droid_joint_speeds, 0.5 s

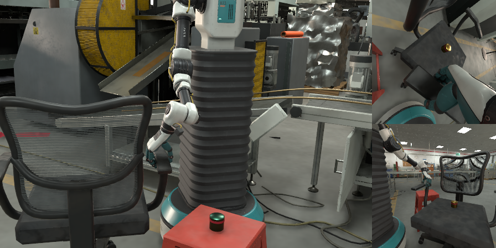R joints 16 8 51 -14 -78 88, 370 -359 622, -22 28 -93, -4 -96 -28, 46, tips 16 13 124, 21 75 125, 4 73 125, -12 77 121, -27 72 109. Torso joints 381. Camera 1766 -645 1165, -93 26 -26, 26 97 3

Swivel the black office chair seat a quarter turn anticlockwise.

[-0.36, 0.00, 0.46, -0.03, -0.01, -0.23, 0.68, 0.000, 0.000, 0.000, 0.000, 0.000, 0.000, 0.000, 0.000, 0.000, 0.000, 0.000, 0.000, 0.000, 0.000, 0.000, 0.000]
